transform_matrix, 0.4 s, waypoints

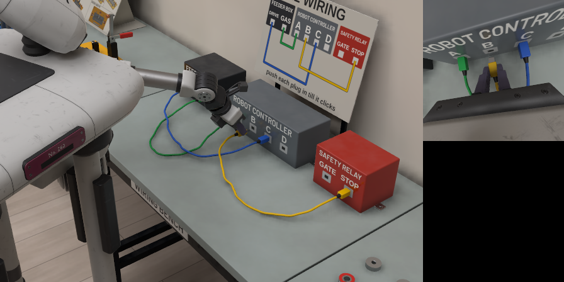R 837 -72 58, 53 -21 -82, -38 -93 0, 17. Base. Camera -581 -849 1049, 72 44 -54, 53 -85 0
matrix: 0.759 -0.376 0.532 0.837 -0.309 -0.927 -0.215 -0.072 0.574 -0.001 -0.819 0.058; gripper: 0.017
base: 0.000 0.000 0.000

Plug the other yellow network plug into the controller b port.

matrix: 0.756 -0.384 0.530 0.848 -0.315 -0.923 -0.220 -0.078 0.574 -0.001 -0.819 0.059; gripper: 0.000
